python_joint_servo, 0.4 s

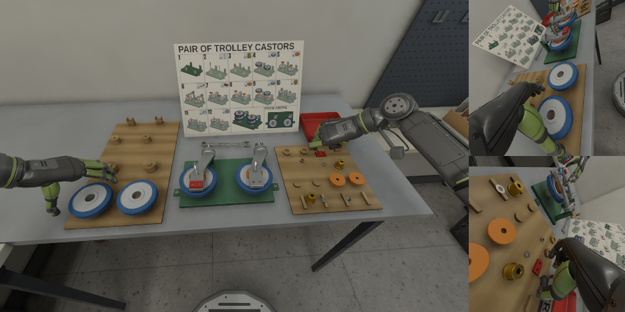R joints 55 52 -47 79 100 -73 -88, 550 -282 22, 37 3 -93, -9 100 0, 24, tips 16 20 107, 16 74 107, 6 44 74, -10 40 66, -21 39 60. L joints 119 101 -120 120 102 -57 -31, 355 364 60, 1 0 -100, -69 72 -1, 96, tips 15 19 119, 21 -113 120, 4 -114 121, -12 -114 117, -28 -111 97. Torso joints 380. Base. Head 0 48. Camera 100 1 489, 67 0 -74, 0 -100 0
right.servo_j([0.956, 0.906, -0.816, 1.379, 1.746, -1.272, -1.537])
right.gripper.move(0.024)
right.move_thumb(0.016, 0.020, 0.107)
right.move_index(0.016, 0.074, 0.107)
right.move_middle(0.006, 0.044, 0.074)
right.move_ring(-0.010, 0.040, 0.066)
right.move_little(-0.021, 0.039, 0.060)
left.servo_j([2.071, 1.756, -2.091, 2.095, 1.786, -1.003, -0.534])
left.gripper.move(0.096)
left.move_thumb(0.015, 0.019, 0.119)
left.move_index(0.021, -0.113, 0.120)
left.move_middle(0.004, -0.114, 0.121)
left.move_ring(-0.012, -0.114, 0.117)
left.move_little(-0.028, -0.111, 0.097)
torso.move(0.380)
base.move(0.000, 0.000, 0.000)
head.move(0.001, 0.839)

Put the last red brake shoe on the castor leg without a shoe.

right.servo_j([0.928, 0.904, -0.817, 1.379, 1.738, -1.246, -1.544])
right.gripper.move(0.025)
right.move_thumb(0.016, 0.019, 0.107)
right.move_ring(-0.010, 0.040, 0.067)
left.move_little(-0.028, -0.111, 0.098)
head.move(0.004, 0.837)
